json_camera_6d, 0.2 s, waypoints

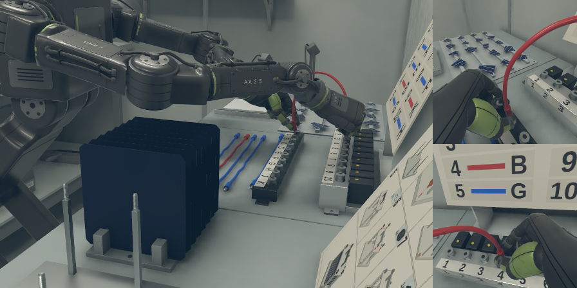R 305 -37 1115, 24 50 83, 93 13 -35, 0, tips 16 36 124, 16 57 126, 6 45 62, -10 43 56, -22 41 51. L 198 -54 1240, 56 83 2, -53 37 -76, 8, tips 15 -30 124, 16 -63 125, 6 -44 74, -10 -40 66, -21 -39 59. Base. Camera 391, 2 -95 -31
{"right": {"position": [0.305, -0.037, 1.115], "rotation": [0.287, -0.853, 0.436, 0.928, 0.134, -0.349], "gripper": 0.000, "thumb": [0.016, 0.036, 0.124], "index": [0.016, 0.057, 0.126], "middle": [0.006, 0.045, 0.062], "ring": [-0.010, 0.043, 0.056], "little": [-0.022, 0.041, 0.051]}, "left": {"position": [0.198, -0.054, 1.240], "rotation": [0.642, -0.413, -0.646, -0.527, 0.373, -0.763], "gripper": 0.008, "thumb": [0.015, -0.030, 0.124], "index": [0.016, -0.063, 0.125], "middle": [0.006, -0.044, 0.074], "ring": [-0.010, -0.040, 0.066], "little": [-0.021, -0.039, 0.059]}, "base": [0.000, 0.000, 0.000]}

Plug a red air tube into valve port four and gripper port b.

{"right": {"position": [0.304, -0.037, 1.115], "rotation": [0.291, -0.853, 0.433, 0.928, 0.142, -0.344], "gripper": 0.000, "thumb": [0.020, 0.052, 0.118], "index": [0.019, 0.040, 0.119], "middle": [0.006, 0.045, 0.062], "ring": [-0.010, 0.042, 0.056], "little": [-0.021, 0.040, 0.052]}, "left": {"position": [0.196, -0.055, 1.242], "rotation": [0.556, -0.526, -0.643, -0.531, 0.371, -0.762], "gripper": 0.008, "thumb": [0.015, -0.030, 0.124], "index": [0.016, -0.063, 0.125], "middle": [0.006, -0.044, 0.074], "ring": [-0.010, -0.039, 0.065], "little": [-0.022, -0.039, 0.058]}, "base": [0.000, 0.000, 0.000]}
